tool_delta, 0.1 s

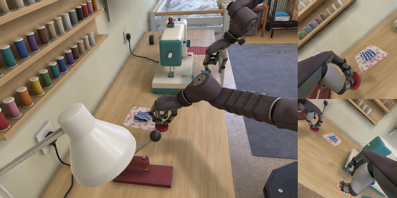R 264 512 989, 0 100 0, -98 0 19, 16, tips 15 19 139, 15 65 140, 7 35 80, -9 32 71, -22 32 63. L 3 592 738, -25 97 8, 92 26 -28, 6, tips 15 -30 139, 23 -50 140, 6 -53 140, -9 -37 57, -23 -35 52. Camera 674, -5 55 84, 100 8 0

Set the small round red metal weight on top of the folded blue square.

R500500500500500500501t500500500m500500500r500500500l500500499 L515481499502501502494t501484495i499507497m500510495r500500500l500500500
